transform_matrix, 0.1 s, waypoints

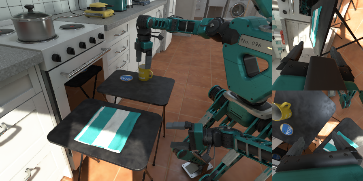R 348 -402 794, 0 0 -100, 0 100 0, 94. L 408 -24 633, 67 -68 -29, -21 21 -96, 94. Camera 756 357 1160, -37 -76 -53, -90 43 1
right matrix: -1.000 -0.002 0.000 0.348 -0.002 1.000 -0.001 -0.402 0.000 -0.001 -1.000 0.794; gripper: 0.094
left matrix: -0.708 -0.209 0.675 0.408 -0.707 0.205 -0.677 -0.024 0.003 -0.956 -0.293 0.633; gripper: 0.094

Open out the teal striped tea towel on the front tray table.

left matrix: -0.711 -0.202 0.673 0.409 -0.703 0.207 -0.681 -0.025 -0.002 -0.957 -0.289 0.630
